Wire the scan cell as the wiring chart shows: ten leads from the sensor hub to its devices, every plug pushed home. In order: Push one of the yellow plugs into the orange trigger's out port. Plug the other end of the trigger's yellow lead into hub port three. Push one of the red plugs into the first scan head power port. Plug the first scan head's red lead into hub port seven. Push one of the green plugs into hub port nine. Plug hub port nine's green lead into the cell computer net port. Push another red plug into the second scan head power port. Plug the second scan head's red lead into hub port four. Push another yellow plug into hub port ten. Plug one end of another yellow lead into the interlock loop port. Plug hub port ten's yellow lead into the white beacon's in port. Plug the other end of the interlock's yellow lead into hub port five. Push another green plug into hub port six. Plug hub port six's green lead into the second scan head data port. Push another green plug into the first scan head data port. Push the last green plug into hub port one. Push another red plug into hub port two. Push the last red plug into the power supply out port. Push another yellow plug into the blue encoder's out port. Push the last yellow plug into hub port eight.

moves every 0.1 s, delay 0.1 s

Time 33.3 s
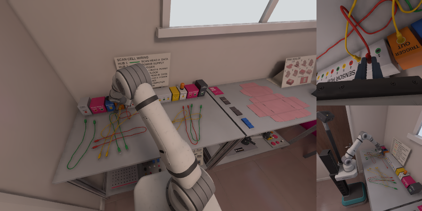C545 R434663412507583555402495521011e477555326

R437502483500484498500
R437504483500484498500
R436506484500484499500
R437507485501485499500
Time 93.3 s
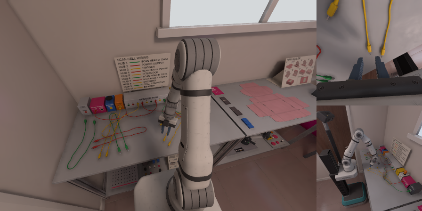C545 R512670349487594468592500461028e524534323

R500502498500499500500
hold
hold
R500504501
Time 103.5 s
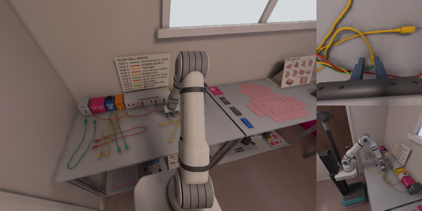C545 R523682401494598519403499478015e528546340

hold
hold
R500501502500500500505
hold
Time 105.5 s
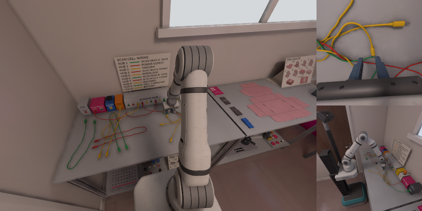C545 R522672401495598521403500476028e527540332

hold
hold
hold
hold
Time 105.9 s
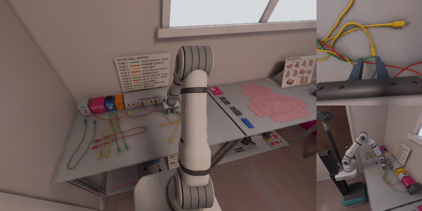C545 R522672401495598521403500476028e527540332

hold
R497502500500498500505
R494506501500495500500
R492513501499493500500
R493519501499492500500
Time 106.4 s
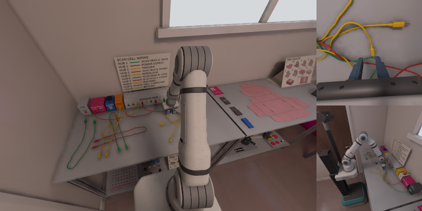C545 R520674401494598520404500472033e526542335

R496521501500494500500
R498520501
R499515500
R500509500
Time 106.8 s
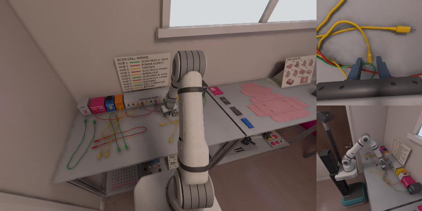C545 R519683401493598519406500465033e525547340

R500504499
hold
hold
R500499500500500500467
hold
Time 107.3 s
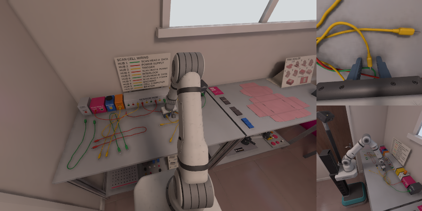C545 R519685401493598519406500465033e525548340

R500500500
hold
hold
hold
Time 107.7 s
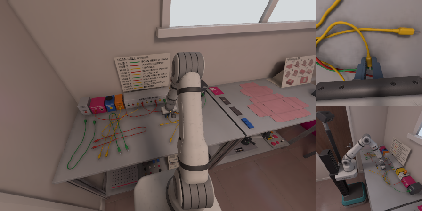C545 R519685401493598519406500465011e525548340

hold
hold
R501489501
R503477504
R511464512500501501500
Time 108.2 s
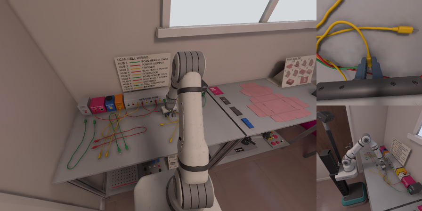C545 R519680402493598519406500465011e526545338

R520458523500503501500
R528465535500505500500
R533478543500505500500
R536493548501505500500
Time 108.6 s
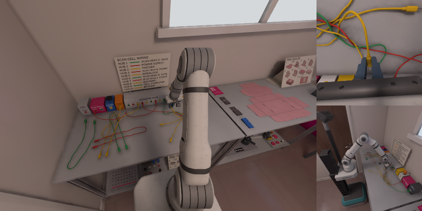C545 R530666416493598520404499471011e532544337

R536505549501505500500
R530517545501504499500
R523525540501503499500
R512524528
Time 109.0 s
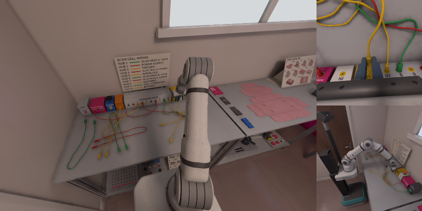C545 R543672435495598520403500477011e538558349

R504518516
R500509506
R500503501
hold
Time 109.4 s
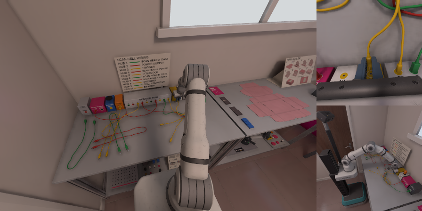C545 R544677440495598521403500477011e539563353

hold
R498500503
R497500506
R498500507
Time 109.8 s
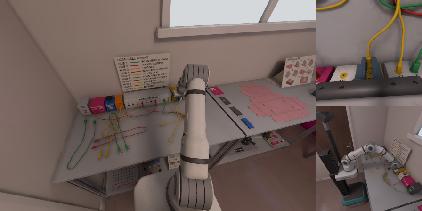C545 R544677441495598521403500477011e538564353

R499499507
R498500507
R498500508
R498500509
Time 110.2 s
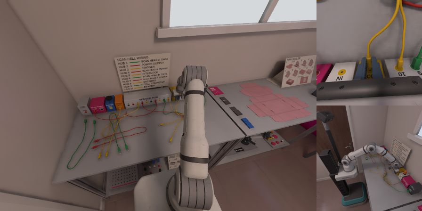C545 R543677444495598521403500477011e538566355

R497500512501500501500
R497501513
R497501512
hold
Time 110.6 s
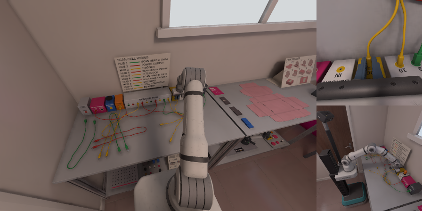C545 R542676447494598520403499477011e538569357

hold
R500501502
R500501498
R501501497
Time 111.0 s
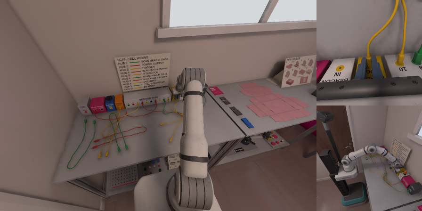C545 R543676447494598521403499477011e538568356

hold
hold
R501501497499500499517
hold
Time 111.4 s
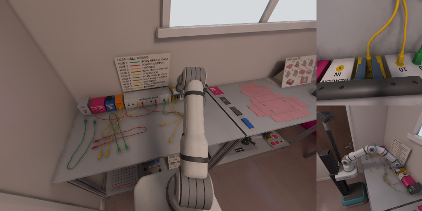C545 R543676447495597522403500477011e538568356

hold
hold
R500499500
hold
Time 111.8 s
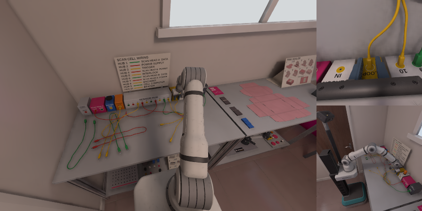C545 R543677446495598522403500477028e538568356

R499494498
R498486495
R494478486501496501500
R489474474501487501500
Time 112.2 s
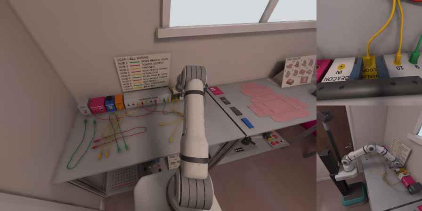C545 R541671443494597522403500475028e537563353

R484475466501480501500
R481482463502476501500
R481489463502475501500
R481493463501475501500
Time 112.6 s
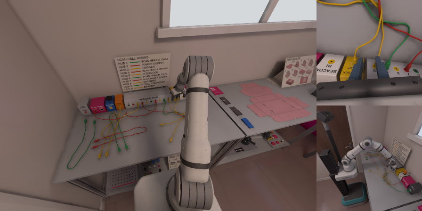C545 R534663428486597521417500444028e536549342

R480495463501474501500
R480498463501474502500
R480500463501474502500
R480501463501474502500
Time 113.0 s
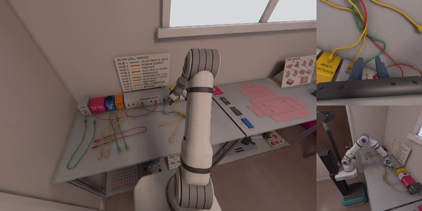C545 R525662412477596516444500417028e534542334

R479502463501474502500
R479504463500473502500
R479506463500473502500
R480508463500473502500
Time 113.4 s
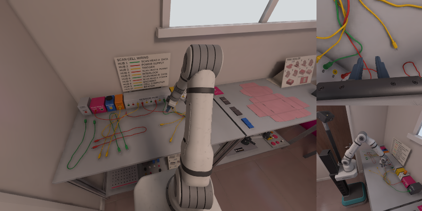C545 R516664396470595506481500402028e532539330

R481510464500473502500
R482513467500474502500
R486514475500480502500
R491514484499489501500
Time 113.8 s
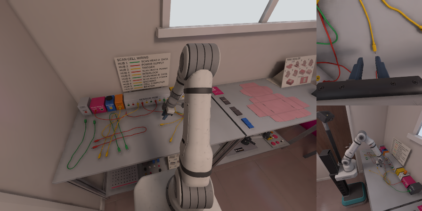C545 R509669382467594495517501402028e529539330

R496510492
R498505497
hold
hold
